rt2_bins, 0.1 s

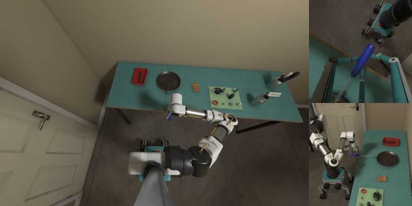R 385 -142 918, 1 0 -100, 2 100 0, 40, tips 0 -10 198, 26 22 200, -26 22 200. Base. Camera 48 -7 1904, 41 1 -91, 1 -100 0

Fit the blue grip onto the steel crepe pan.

0 128 128 127 128 128 128 219 128 128 128 128 128 128 128 128 128 128 128 128
